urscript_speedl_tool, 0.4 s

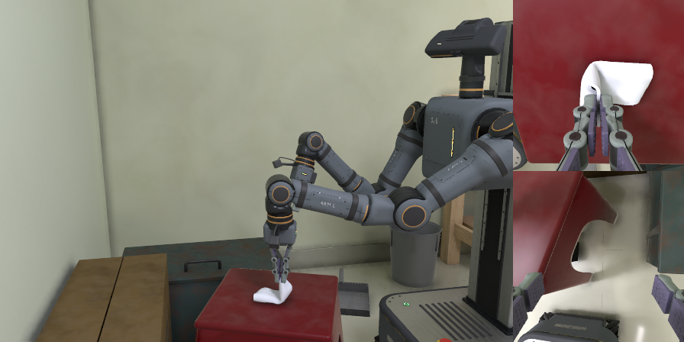R 101 432 1405, -31 92 -25, -16 21 97, 106. L 54 509 1092, 1 100 5, -98 0 19, 2. Camera 1007, 0 21 98, 100 2 0

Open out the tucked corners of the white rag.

speedl(in_tool([0.000, 0.000, 0.000, 0.00, 0.00, 0.00]), a=5) # right
rq_move(0) # right
speedl(in_tool([0.000, -0.057, 0.024, -0.19, 0.01, 0.01]), a=5) # left
rq_move(250) # left
